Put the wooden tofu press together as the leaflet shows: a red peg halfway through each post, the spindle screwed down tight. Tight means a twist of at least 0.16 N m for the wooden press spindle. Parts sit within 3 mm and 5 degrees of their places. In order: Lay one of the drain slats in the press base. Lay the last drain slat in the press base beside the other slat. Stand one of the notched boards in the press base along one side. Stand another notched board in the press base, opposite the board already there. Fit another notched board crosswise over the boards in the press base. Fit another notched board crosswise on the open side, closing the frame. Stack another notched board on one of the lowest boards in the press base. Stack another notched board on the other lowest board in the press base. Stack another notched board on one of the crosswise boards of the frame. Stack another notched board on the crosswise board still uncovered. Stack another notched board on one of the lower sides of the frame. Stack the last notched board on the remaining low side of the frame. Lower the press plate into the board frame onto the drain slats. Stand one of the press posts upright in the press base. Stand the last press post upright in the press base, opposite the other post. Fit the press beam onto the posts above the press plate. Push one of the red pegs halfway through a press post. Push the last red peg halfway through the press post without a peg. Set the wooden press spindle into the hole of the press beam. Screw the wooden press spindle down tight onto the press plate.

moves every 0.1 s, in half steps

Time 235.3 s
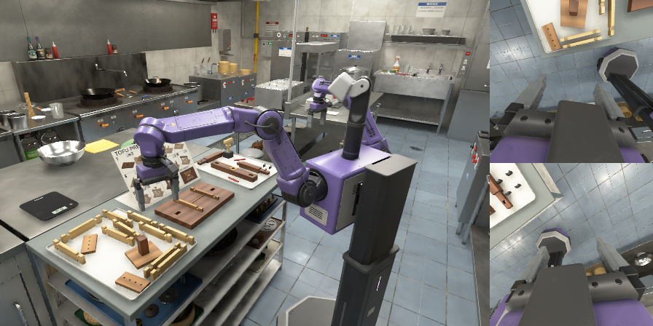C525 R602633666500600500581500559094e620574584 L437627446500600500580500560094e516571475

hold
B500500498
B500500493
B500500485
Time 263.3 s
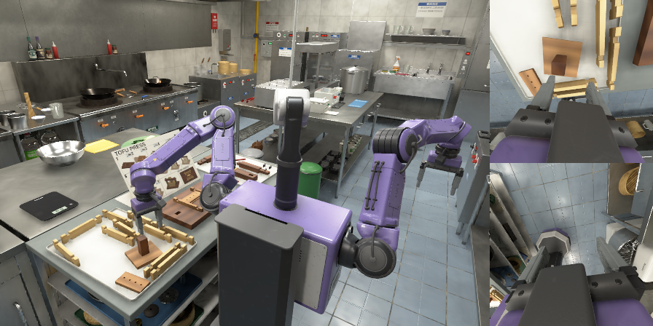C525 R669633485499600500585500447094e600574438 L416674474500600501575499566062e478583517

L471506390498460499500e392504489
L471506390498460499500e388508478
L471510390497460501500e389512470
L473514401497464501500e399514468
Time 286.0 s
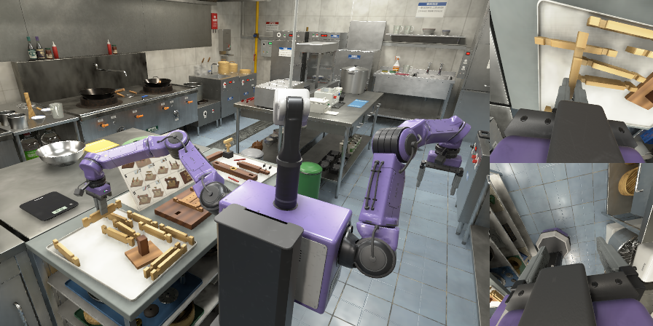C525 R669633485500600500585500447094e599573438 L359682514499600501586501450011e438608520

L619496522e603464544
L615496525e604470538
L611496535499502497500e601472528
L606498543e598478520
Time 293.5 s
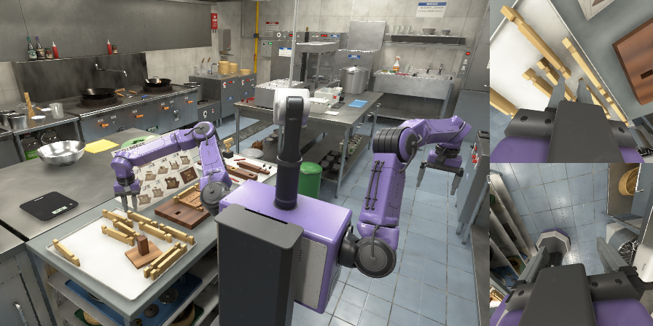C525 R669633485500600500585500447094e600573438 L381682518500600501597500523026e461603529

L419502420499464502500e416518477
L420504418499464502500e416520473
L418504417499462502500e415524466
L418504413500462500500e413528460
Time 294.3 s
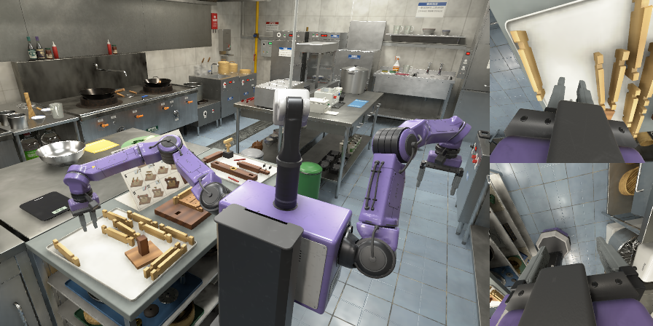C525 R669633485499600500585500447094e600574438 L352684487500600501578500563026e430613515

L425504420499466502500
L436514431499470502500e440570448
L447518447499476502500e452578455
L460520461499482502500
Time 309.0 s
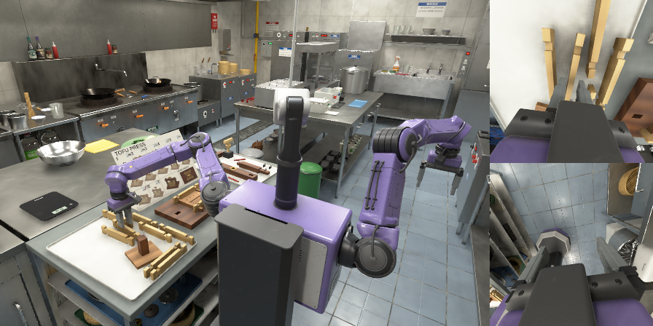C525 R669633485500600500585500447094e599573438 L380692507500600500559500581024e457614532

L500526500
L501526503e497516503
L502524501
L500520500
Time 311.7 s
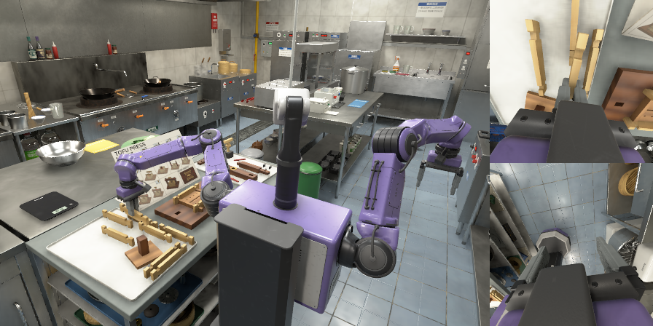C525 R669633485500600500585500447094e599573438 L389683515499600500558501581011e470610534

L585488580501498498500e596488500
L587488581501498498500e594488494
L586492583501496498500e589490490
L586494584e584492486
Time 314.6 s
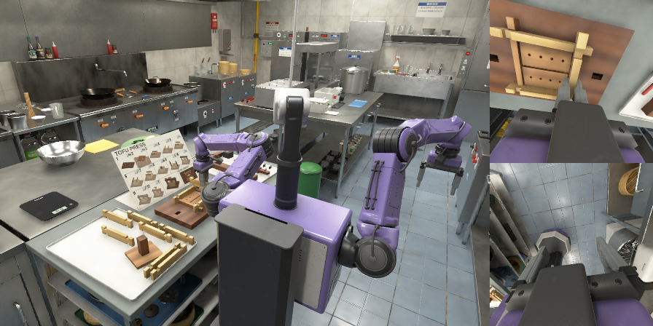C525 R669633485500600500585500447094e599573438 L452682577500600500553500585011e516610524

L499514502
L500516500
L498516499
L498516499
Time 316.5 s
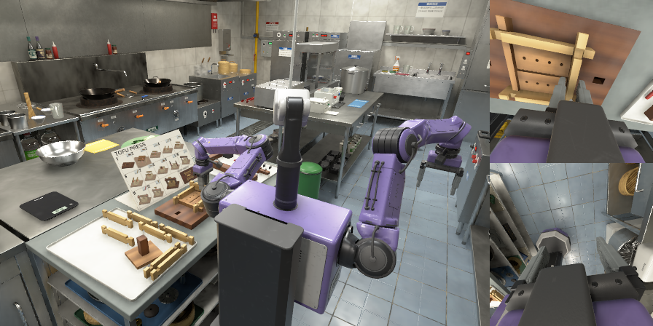C525 R669633485500600500585500447094e600574438 L452687577501600500553499585024e515612525

L501474498
L497466497
L493462495500500500505
L481462488e494486498
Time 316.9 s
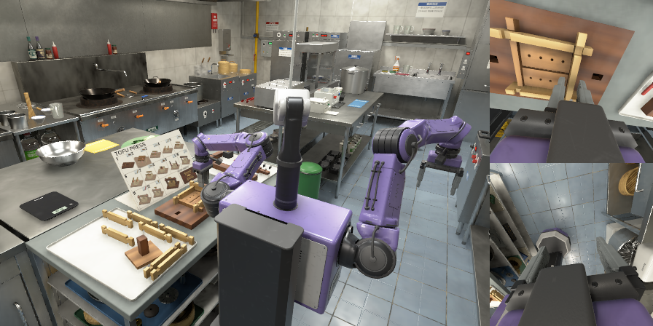C525 R669633485500600500585500447094e600574438 L452682576501600500553499585029e515609524

L467468480500498500497
L448478469
L430488461
L416498453e461500520
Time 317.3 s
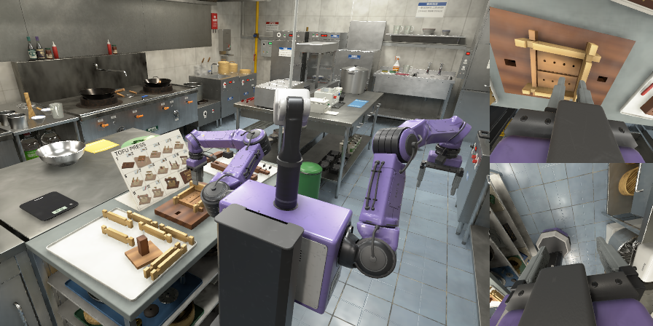C525 R670633485500600500585500447094e599573438 L445677573501600500552499585026e512607525

L405506448499498502500e452506525
L399510446e446508529
L398510443e438506528
L399510442500498500500e434506526
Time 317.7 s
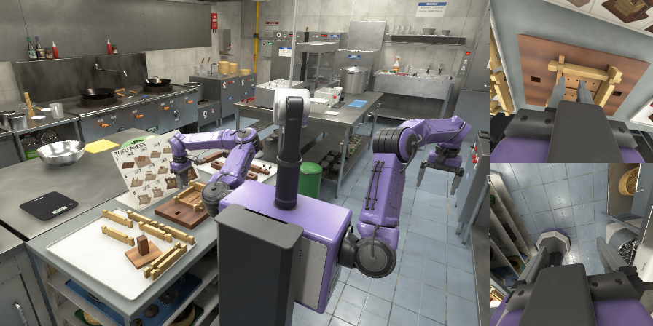C525 R669633485500600500585500447094e600573438 L427678562501600500551500586026e502607530

L400510440e431508523
L398508443e426508521
L397508445499498502500e420508518
L397508445e416510514
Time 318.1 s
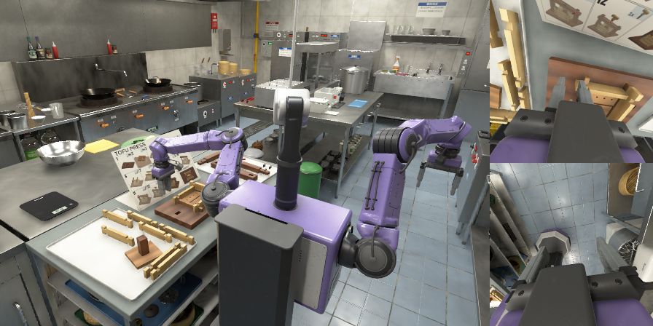C525 R669633485500600500585500447094e600573438 L409680552501600500551499586026e489609533

L396510443501498503500e413512511
L397512441e411514505
L396512443501498503500e409516500
L398514443e405516494
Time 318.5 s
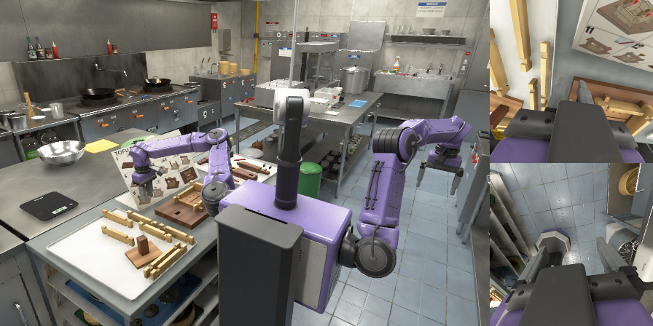C525 R669633485500600500585500447094e600573438 L390682542500600500550499587026e473611535

L398512443499498502500e404518490
L403510443e407518484
L407510447502498501500e411518479
L422514454502498501500e424520479
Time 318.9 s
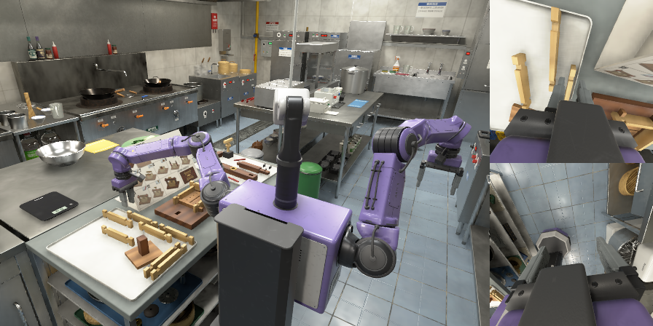C525 R669633485500600500585500447094e600573438 L373684532500600500549500587026e456614532

L437520464
L458522476
L473522486
L487518494
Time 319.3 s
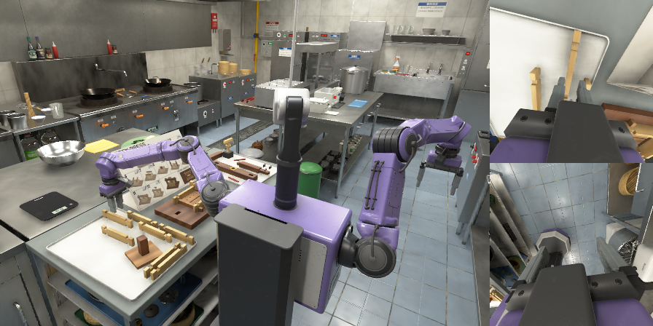C525 R669633485500600500585500447094e600573438 L364688527500600501548499587026e447617529

L494514498499498502500
hold
hold
hold
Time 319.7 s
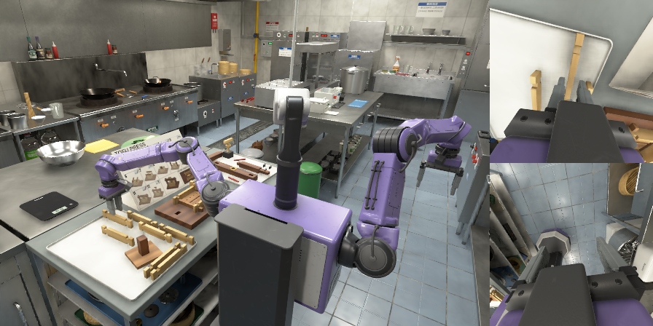C525 R669633485500600500585500447094e599573438 L363690526500600500548500588026e446618529

L502502501
L501504498
L501510498
L499514497
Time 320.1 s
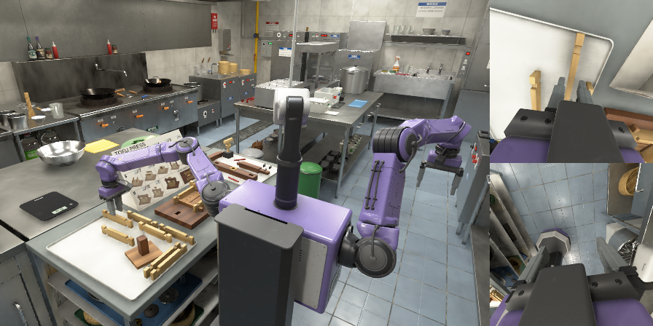C525 R669633485500600500585500447094e599573438 L363690526500600500548500588026e446618529

L499518497
L499522497
L500526500
L500528500
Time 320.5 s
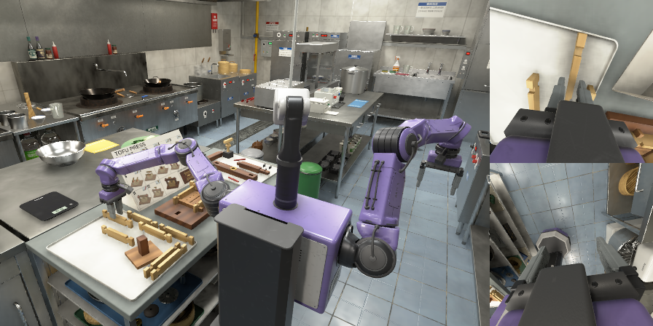C525 R669633485500600500585500447094e599573438 L363694526500600500548500588026e445619529

L500526500
L500524500
L500516500
L500510500
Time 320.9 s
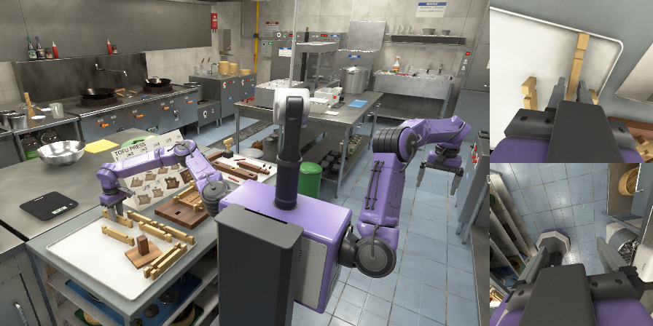C525 R669633485500600500585500447094e599573438 L363699526500600500548500588026e445621529

L500504500
hold
hold
L500500500500500500474
hold
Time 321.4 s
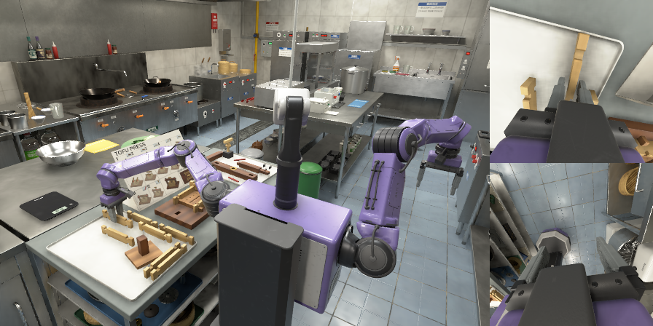C525 R669633485500600500585500447094e599573438 L363699526500600500548500588024e444621529

hold
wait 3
L500494500
L500488500
L502478501
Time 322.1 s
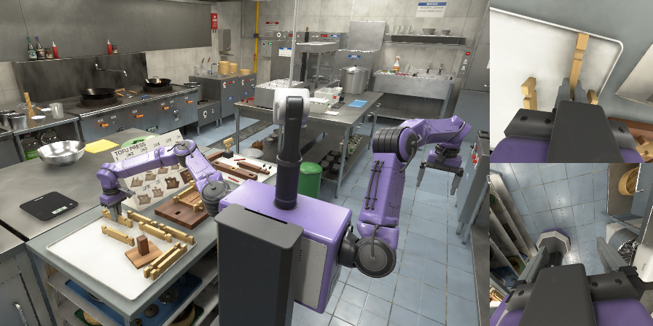C525 R669633485500600500585500447094e599573438 L363698526500600500548500588011e445621529

L502468501
L502454501e512488503
L504444500
L514442497
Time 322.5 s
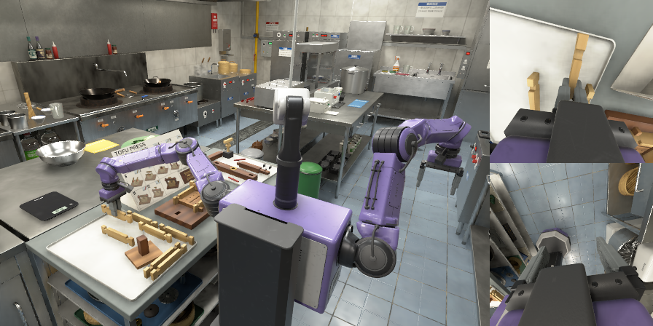C525 R669633485500600500585500447094e599573438 L363691526499600500548500588011e446618529

L530446496
L553452492
L574460490500502500500
L593468490e591476521
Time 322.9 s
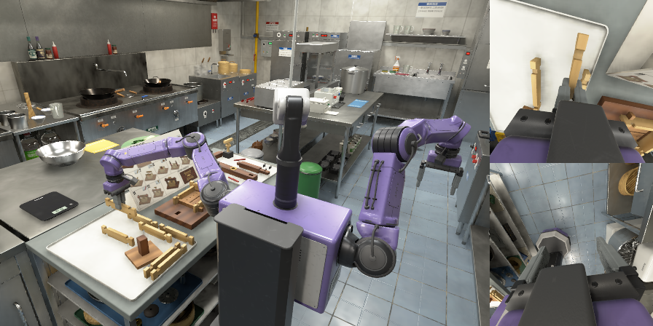C525 R669633485500600500585500447094e599573438 L371683525499600501548500588011e455613531

L606474491e602480520
L612480498498502499500e608484516
L612484507e610482508
L611488519499504497500e608486501
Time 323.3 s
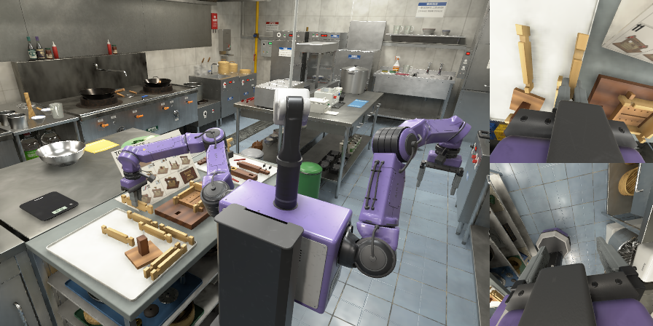C525 R669633485500600500585500447094e599573438 L388679525498600501549500587011e474609534

L608490531e605488493
L605492545e603492488
L602496557499502497500e599494482
L601498563499504497500e595496475
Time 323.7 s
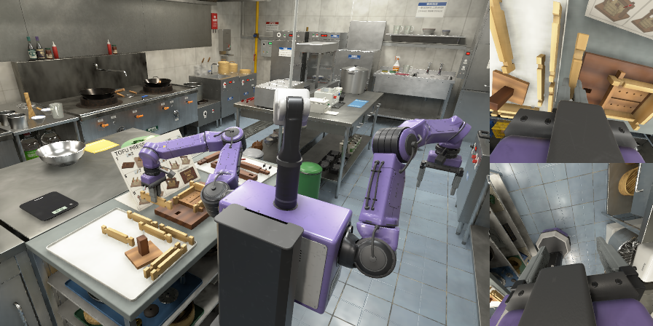C525 R669633485500600500585500447094e599573438 L408677532499600500550500586011e492608533

L602502567e591496471
L600502567e585498469
L594504564501502498500e574500469
L581510554e559502473
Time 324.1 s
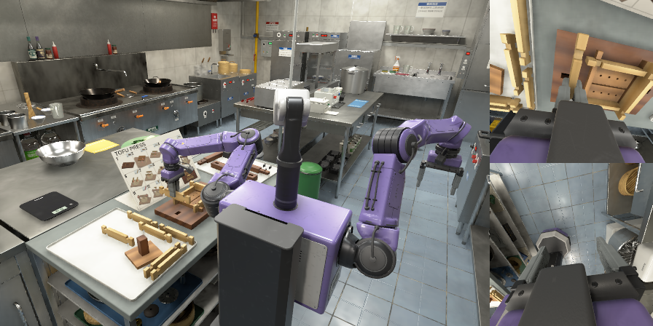C525 R669633485500600500585500447094e599574438 L426677544499600500552500586011e508608527

L564516543501502498500e545506480
L544522530
L528522521
L515520511
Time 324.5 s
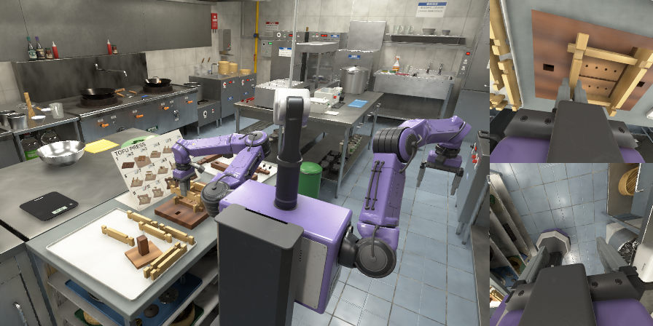C525 R670633485500600500585500447094e599573438 L435680549500600500552500585011e514609525

L507514505
L502508501
hold
hold
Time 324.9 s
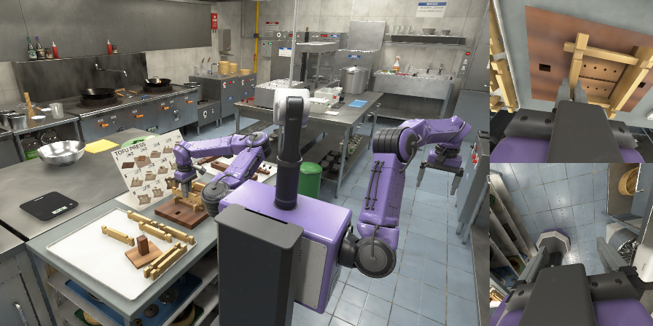C525 R669633485500600500585500447094e599573438 L436683551500600500552500585011e514610525

hold
L500500500
hold
L500504500
L502508501
L501512503
L501514503502502501500
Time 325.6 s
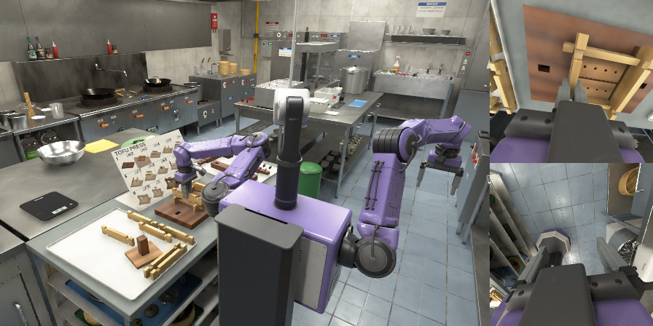C525 R669633485500600500585500447094e599573438 L436684551500600500552500585011e514610525

L501516503
L502516501
L502514501
L500514500
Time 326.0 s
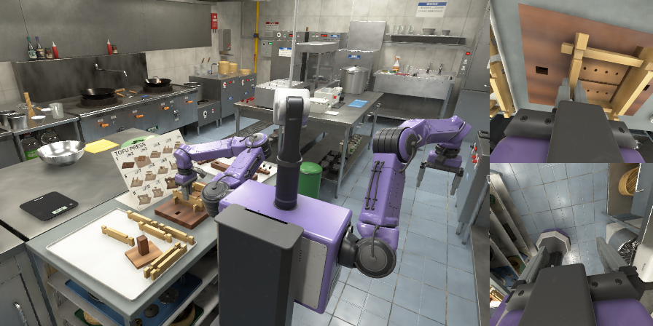C525 R669633485500600500585500447094e599573438 L436686551500600501553499585011e514611525

L500512500
L500510500498500499500
L500504500
hold
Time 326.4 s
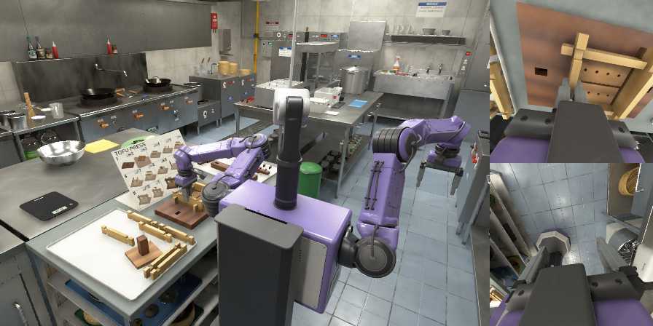C525 R669633485500600500585500447094e599573438 L436688551500600501553500585011e514612526

hold
L500500500500500500515
L500500500500500500513
hold
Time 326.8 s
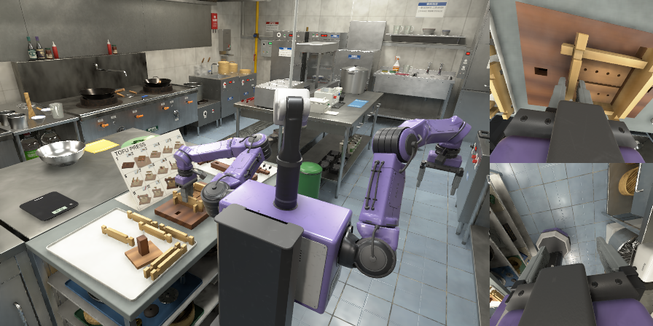C525 R669633485500600500585500447094e599573438 L436688551500600501553500585024e514612526

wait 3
L500496500
L500492500
L500482500e503498497
L498474499
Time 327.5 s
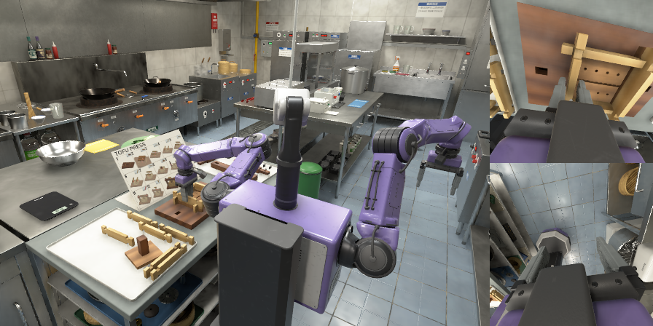C525 R669633485500600500585500447094e599573438 L436687551500600501553500585024e514611526

L495468496
L491466490500500500505
L480470481
L467474471e482490507
